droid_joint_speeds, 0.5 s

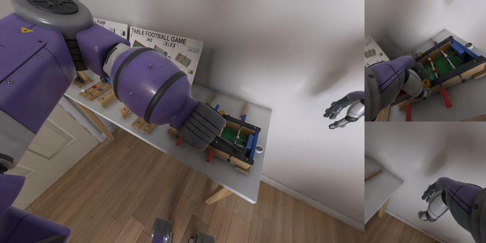R joints 136 78 -107 107 64 -62 52, 541 -394 929, 0 0 -100, 96 -27 0, 34, tips 15 22 124, 23 72 126, 6 72 126, -10 40 66. L joints 130 22 -113 131 46 -78 110, 414 -15 861, -1 0 -100, -98 18 1, 25, tips 13 -28 124, 24 -69 125, 5 -67 123, -10 -41 61. Torso joints 362. Base. Head 14 52. Camera 179 18 1235, 60 15 -78, 25 -97 0

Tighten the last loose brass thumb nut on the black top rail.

[-0.01, 0.00, -0.01, 0.00, -0.01, 0.01, 0.01, 0.64, 0.000, 0.000, 0.000, 0.000, 0.000, 0.000, 0.000, 0.000, 0.000, 0.000, 0.000, 0.000, -0.18, -0.48, 0.22, -0.55, 0.76, -0.83, 1.30, 0.71, 0.002, 0.005, 0.001, 0.000, 0.000, 0.000, 0.002, -0.003, 0.003, 0.000, 0.001, 0.010, 0.006, 0.000, 0.000, 0.000, 0.00, 0.00]
